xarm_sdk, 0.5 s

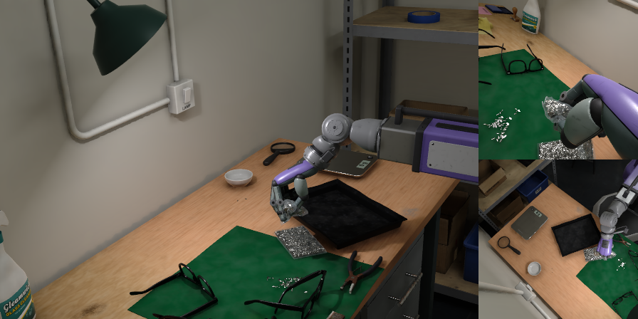R 661 164 116, -11 29 -95, 93 37 0, 0, tips 13 47 115, 26 55 121, 7 59 124, -8 29 64, -17 31 57. Camera 23 1216 792, 54 -74 -40, -82 -57 -6
arm.set_servo_cartesian([660.9, 163.9, 116.3, 179.9, -18.1, 111.7])
arm.set_gripper_position(0)
arm.move_thumb(12.7, 46.7, 114.7)
arm.move_index(26.0, 54.7, 121.2)
arm.move_middle(6.9, 59.3, 124.4)
arm.move_ring(-7.7, 28.6, 64.2)
arm.move_little(-16.9, 31.0, 56.5)

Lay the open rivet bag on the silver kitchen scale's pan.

arm.set_servo_cartesian([693.8, 78.3, 134.7, 180.0, -17.6, 106.7])
arm.move_thumb(21.1, 73.8, 98.1)
arm.move_index(16.1, 28.6, 107.4)
arm.move_middle(3.8, 31.7, 108.0)
arm.move_ring(-8.0, 28.5, 63.5)
arm.move_little(-16.3, 31.1, 57.4)
